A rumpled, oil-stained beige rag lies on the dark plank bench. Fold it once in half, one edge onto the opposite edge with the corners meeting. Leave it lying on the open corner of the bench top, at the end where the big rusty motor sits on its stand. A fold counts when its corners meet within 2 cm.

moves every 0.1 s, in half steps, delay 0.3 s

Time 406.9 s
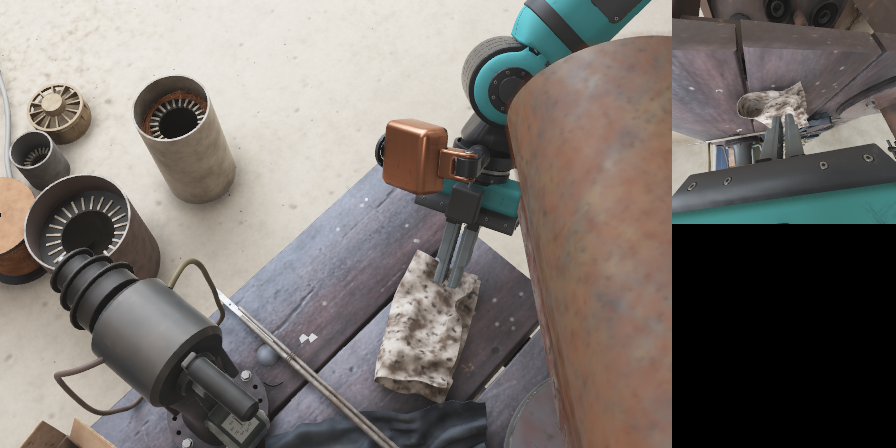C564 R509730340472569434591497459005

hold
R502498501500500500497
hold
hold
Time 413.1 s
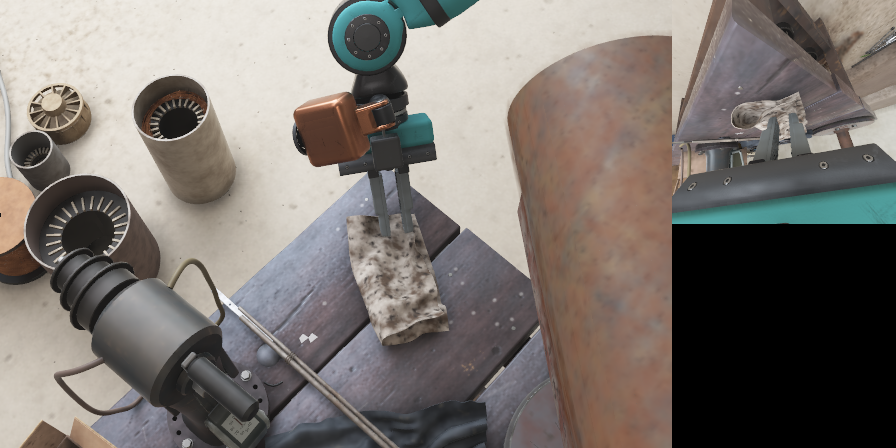C564 R496729358509570429599500512015

R507480476500544500500
R507480476500544500500
R508486475500544500500
R507490476500544500500
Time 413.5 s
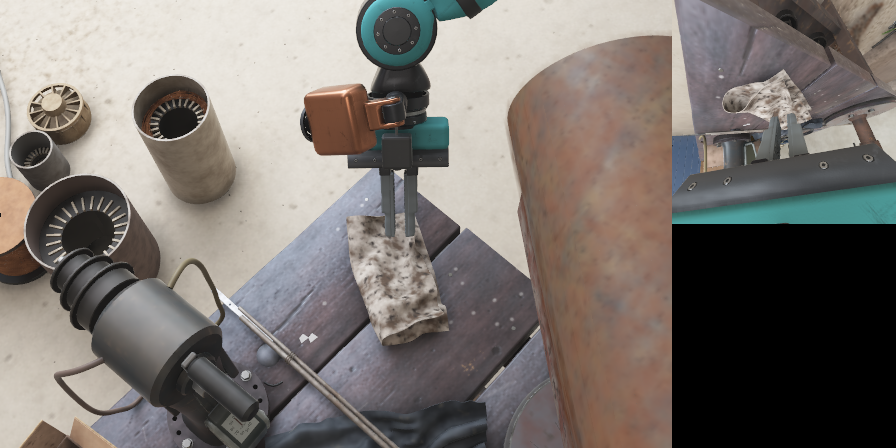C564 R497726354494570428599498489011

R506498474500544500500
R506500474499544502503
R506502474499544502500
R506502474499544502494
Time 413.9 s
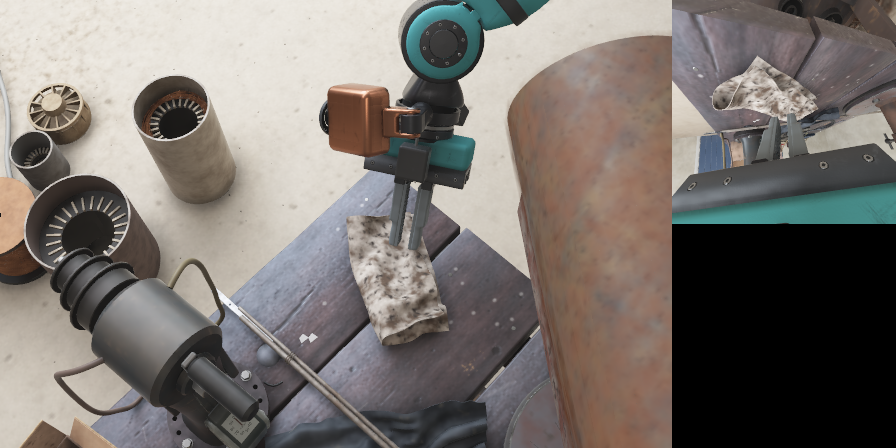C564 R498725349476570432593497464011

R505502475500544500500
R507502476500544500500
R507502476500544500500
R509500477499542502500
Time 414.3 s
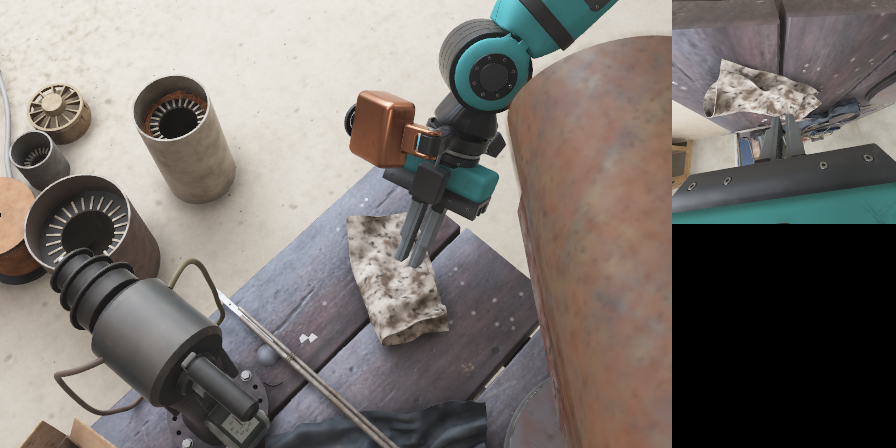C564 R498726344459569440581497441006

R506500478499538502500
R507500481497534501504
R505500484497530501504
R504498489500524500504
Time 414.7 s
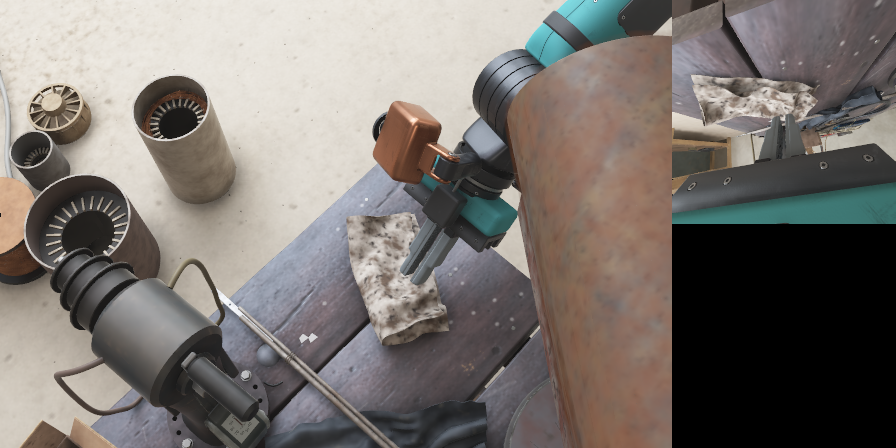C564 R500727340446569452564497423006

R504496493500516500504
R502496497500508500504
R502496501500504500497
hold
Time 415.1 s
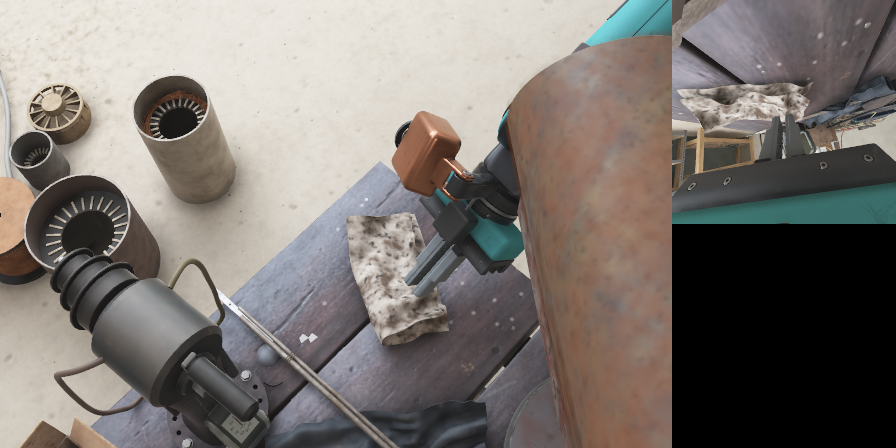C564 R500727337439569460552496415010

hold
hold
hold
hold
